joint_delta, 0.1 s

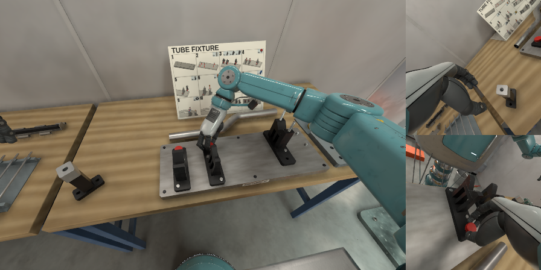R joints 83 26 -79 73 112 -86 -84, 483 -100 911, 0 -1 -100, -62 78 -1, 18, tips 12 33 123, 24 65 125, 4 68 126. L joints 143 93 -108 131 88 -79 30, 396 360 1098, 0 0 -100, -98 17 0, 47, tips 15 -16 125, 24 -77 126, 6 -78 125. Torso joints 284. Base. Camera 154 -14 1337, 66 -11 -75, -17 -99 0

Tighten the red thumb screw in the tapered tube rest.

R499504503502498514523485t513527489i497483494m501485494 L499499499498499501499501t500501500i500500500m500500500 B500500500
